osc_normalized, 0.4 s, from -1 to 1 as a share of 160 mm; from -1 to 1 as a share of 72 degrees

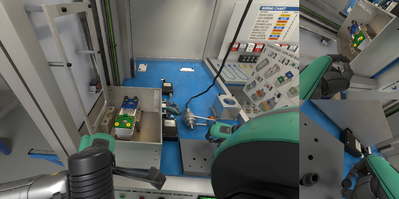R 248 -556 875, 23 -25 -94, 88 47 9, 9, tips 15 30 124, 16 63 126, 6 44 65, -10 42 59, -22 41 53. L 319 -63 1072, 26 25 -93, -83 55 -9, 0, tips 33 -78 95, 29 -110 121, 5 -40 64, -10 -37 59, -22 -38 54. Base. Head -36 36. Camera 84 -52 1437, 65 -47 -60, -58 -81 2

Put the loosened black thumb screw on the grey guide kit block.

[-0.033, 0.075, -0.109, 0.000, 0.000, 0.000, 1.00, 0.000, 0.000, 0.000, 0.000, 0.000, 0.000, 0.000, 0.000, 0.000, 0.000, 0.000, 0.000, 0.000, 0.000, 0.000, 0.000, 0.000, 0.000, 0.000, 0.000, 0.000, 1.00, 0.000, 0.000, 0.000, 0.000, 0.000, 0.000, 0.000, 0.000, 0.000, 0.000, 0.000, 0.000, 0.000, 0.000, 0.000, 0.000, 0.000, 0.000, 0.000, 0.000]
